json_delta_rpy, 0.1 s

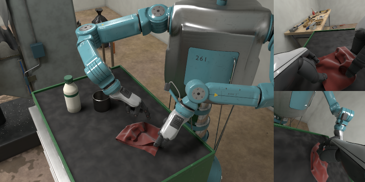R 412 -271 56, 0 2 -100, 7 100 2, 0, tips 33 78 94, 29 110 122, 5 41 64. L 463 -160 23, -22 -39 -89, -97 14 18, 20, tips 15 -23 125, 15 -72 125, 6 -43 74. Camera 1059 -100 687, -78 -18 -61, -23 97 0

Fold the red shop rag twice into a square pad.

{"left": {"position": {"x": 0.2, "y": 1.1, "z": 0.1}, "grip": 0.20, "thumb": {"thumb_x": -0.1, "thumb_y": -3.6, "thumb_z": 0.0}, "index": {"index_x": -0.5, "index_y": 1.7, "index_z": -0.7}}}
